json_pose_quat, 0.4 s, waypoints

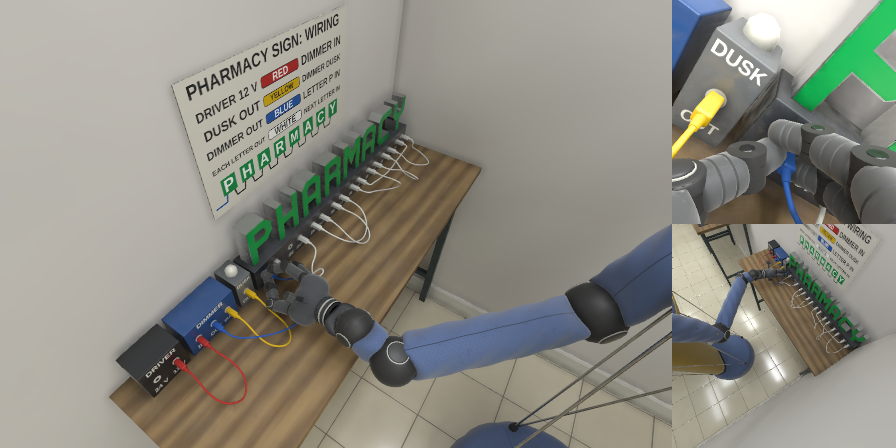R 845 112 873, 96 -13 -25, 4 -82 57, 0, tips 0 -10 175, 15 -2 175, -15 13 178. Base. Camera 427 470 1608, 38 -58 -72, -83 -56 1
{"arm": {"position": [0.845, 0.112, 0.873], "rotation": [0.228, 0.767, 0.193, 0.568], "gripper": 0.000, "thumb": [0.000, -0.010, 0.175], "index": [0.015, -0.002, 0.175], "middle": [-0.015, 0.013, 0.178]}, "base": [0.000, 0.000, 0.000]}

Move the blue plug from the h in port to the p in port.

{"arm": {"position": [0.852, 0.111, 0.874], "rotation": [0.228, 0.766, 0.193, 0.569], "thumb": [0.000, 0.014, 0.161], "index": [0.015, -0.016, 0.167], "middle": [-0.015, -0.012, 0.167]}}
